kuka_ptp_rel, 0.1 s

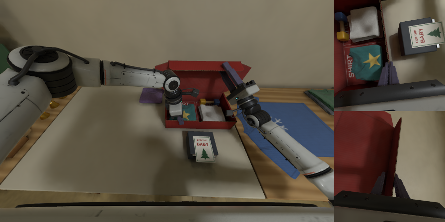R joints 14 46 -25 97 -138 -20 -94, 625 -261 286, 85 38 36, -40 2 92, 31. L joints 94 5 -112 76 105 -56 -25, 478 -76 71, 0 -26 -97, -100 3 -1, 3. Torso joints 346. Base. Head 0 50. Camera 147 0 550, 64 0 -77, 0 -100 0

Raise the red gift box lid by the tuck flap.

R: PTP_REL {A1 -1.23, A2 0.53, A3 0.86, A4 1.06, A5 0.51, A6 0.54, A7 -0.15}
R: GRIP(35.3)
L: PTP_REL {A1 0.02, A2 -0.01, A3 -0.01, A4 0.04, A5 -0.02, A6 0.01, A7 0.06}
L: GRIP(0.1)
